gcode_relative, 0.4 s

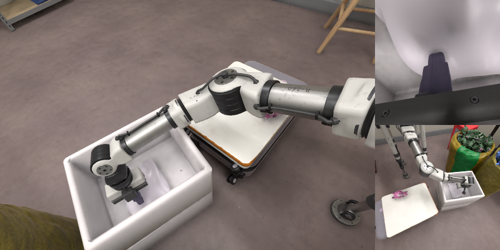R 685 338 238, -25 7 -97, -30 -95 1, 0. Camera 405 296 897, 45 -35 -82, -73 -68 -11

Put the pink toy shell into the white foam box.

G91 G1 X5.1 Y-3.2 Z58.3 A-0.6 B-2.7 C0.2 S0.0
